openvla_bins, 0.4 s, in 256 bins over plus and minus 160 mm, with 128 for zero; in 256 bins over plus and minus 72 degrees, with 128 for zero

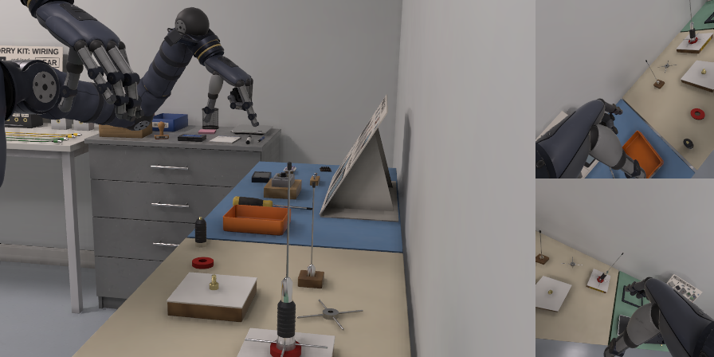R -223 -95 837, -1 97 23, 89 11 -43, 96, tips 15 -12 123, 21 106 124, 4 106 125, -13 107 122, -28 104 102. L -78 -126 1351, -1 97 23, -89 -11 43, 72, tips 15 12 123, 15 -105 124, 6 -44 74, -10 -40 66, -21 -39 60. Camera 450, 1 -97 -23

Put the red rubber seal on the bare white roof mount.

128 128 128 128 128 128 255 128 128 128 128 128 128 128 128 128 128 128 128 128 128 128 130 130 119 129 130 128 190 128 128 128 128 128 128 128 128 128 128 128 128 128 128 128
